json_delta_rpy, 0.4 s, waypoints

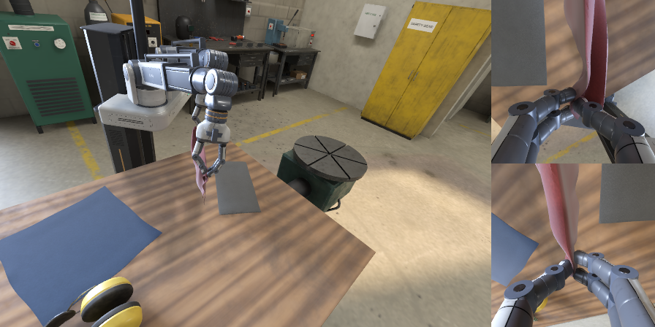R 411 -642 187, -6 -27 -96, 97 21 -12, 0, tips 0 -7 146, 12 7 148, -12 7 148. L 348 -396 183, -11 -9 -99, -97 -21 13, 0, tips 0 8 145, 12 -5 146, -12 -4 147. Camera 500 -1153 609, 3 80 -60, 99 7 14

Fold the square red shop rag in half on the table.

{"right": {"position": {"x": 13.9, "y": 2.9, "z": -36.4}, "rotation": {"roll": 0.0, "pitch": -0.1, "yaw": 0.1}, "thumb": {"thumb_x": 0.0, "thumb_y": 29.4, "thumb_z": -18.0}, "index": {"index_x": 0.0, "index_y": -24.2, "index_z": -13.2}, "middle": {"middle_x": 0.0, "middle_y": -25.0, "middle_z": -13.8}}, "left": {"position": {"x": 13.1, "y": 3.4, "z": -36.6}, "thumb": {"thumb_x": 0.0, "thumb_y": -26.0, "thumb_z": -16.4}, "index": {"index_x": 0.0, "index_y": 19.9, "index_z": -11.1}, "middle": {"middle_x": 0.0, "middle_y": 21.1, "middle_z": -11.7}}}
